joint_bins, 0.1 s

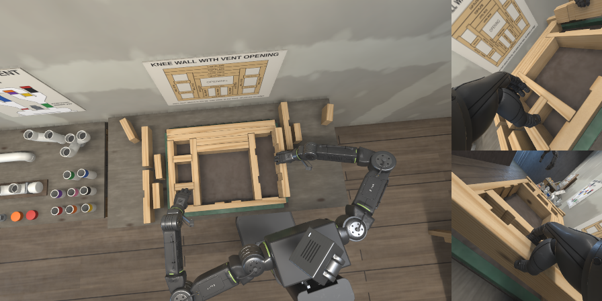R joints 91 54 -114 115 102 -33 -31, 431 -109 142, 0 5 -100, 18 98 5, 32, tips 14 17 104, 19 61 105, 3 61 105, -11 61 102, -22 61 91. L joints 111 107 -106 119 98 -61 -19, 383 421 249, 0 -1 -100, -88 48 0, 48, tips 13 -9 104, 18 -70 105, 3 -69 105, -10 -70 102, -23 -72 92. Torso joints 738. Base. Camera 322 238 1460, 19 -6 -98, -29 -96 0

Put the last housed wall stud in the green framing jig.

124 125 127 126 124 132 129 54 128 128 128 128 128 128 128 128 128 128 128 128 128 128 128 128 128 128 128 128 128 128 153 128 128 128 128 128 128 128 128 128 128 128 128 128 128 128 128 128 128 128
